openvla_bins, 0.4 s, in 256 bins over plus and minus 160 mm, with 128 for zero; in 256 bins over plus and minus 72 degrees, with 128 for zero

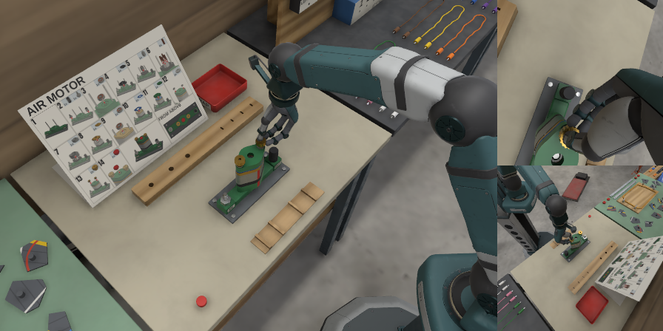R 38 -69 1021, -55 67 50, 72 7 69, 6, tips 16 37 123, 21 57 125, 4 59 125. Base. Camera 964, 0 -58 -82

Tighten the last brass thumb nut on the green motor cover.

129 132 125 128 170 188 4 128 128 128 128 128 128 128 128 128 128 128 128
